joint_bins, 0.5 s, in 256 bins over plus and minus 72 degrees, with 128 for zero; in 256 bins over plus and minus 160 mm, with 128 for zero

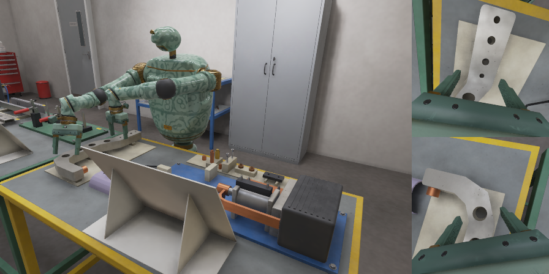R joints 77 16 -57 58 80 -88 -148, 701 -125 62, 37 20 -91, 46 -89 0, 86. L joints 100 -5 -101 83 120 -95 116, 433 -94 64, 0 0 -100, 0 100 0, 86. Torso joints 281. Base. Camera 1293 927 545, -80 -47 -36, -51 86 2

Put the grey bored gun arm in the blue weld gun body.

128 118 127 107 121 142 114 199 120 127 124 125 119 133 125 199 128 128 128 128
